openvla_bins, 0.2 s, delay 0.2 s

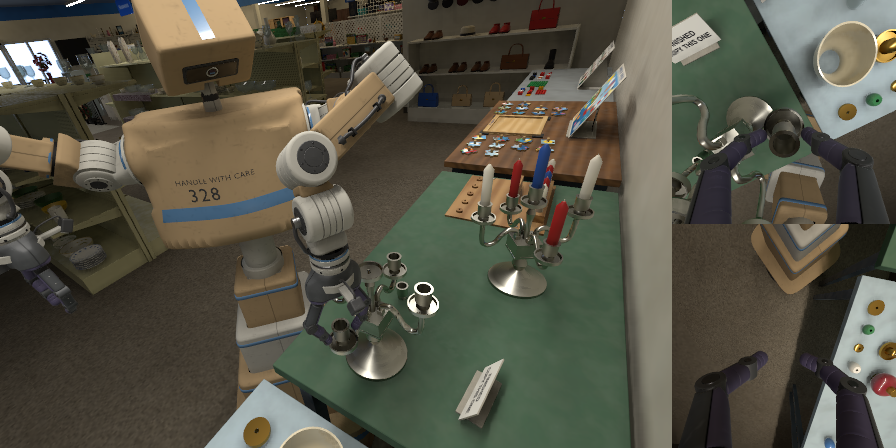R -508 145 600, 13 84 52, 88 14 -44, 36, tips 0 -27 146, 0 26 146. L 10 184 564, 12 84 52, -87 34 -35, 39, tips 0 28 146, 0 -27 146. Base. Camera 637, -12 -84 -53

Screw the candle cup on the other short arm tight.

128 128 128 128 128 128 73 128 128 128 128 128 128 128 128 128 119 59 87 79 128 128 128 128 128 128 128 128 128
